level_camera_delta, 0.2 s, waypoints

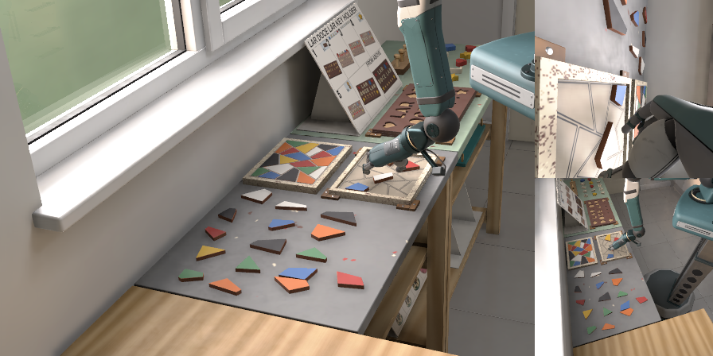R 213 829 1688, 1 73 68, -100 1 1, 40, tips 15 9 124, 15 84 126, 6 44 74. Base. Camera 866, -4 44 90, 100 8 0

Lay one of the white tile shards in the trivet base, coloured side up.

R500500500499501500479t501512500i501489499m500500499 B501500500
